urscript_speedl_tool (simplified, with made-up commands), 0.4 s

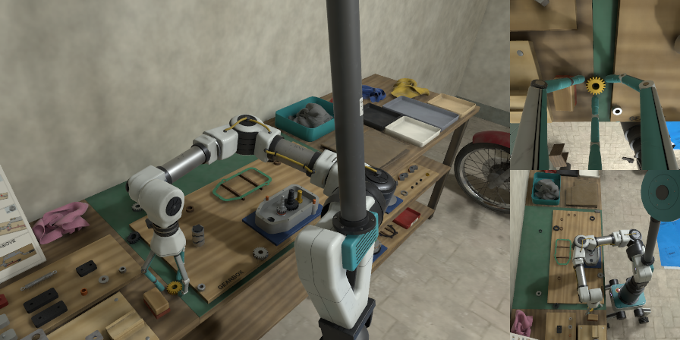R -192 854 698, 0 100 0, 97 0 24, 48, tips 0 -30 200, 26 15 200, -26 15 200. Base. Camera 872, 2 56 83, 100 -3 0

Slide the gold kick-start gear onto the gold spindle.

speedl(in_tool([0.020, -0.014, 0.001, 0.00, 0.00, 0.00]), a=5)
rq_move(185)
set_thumb([0.000, 0.000, 0.000])
set_index([0.000, 0.000, 0.000])
set_middle([0.000, 0.000, 0.000])
set_base([0.000, 0.000, 0.000])
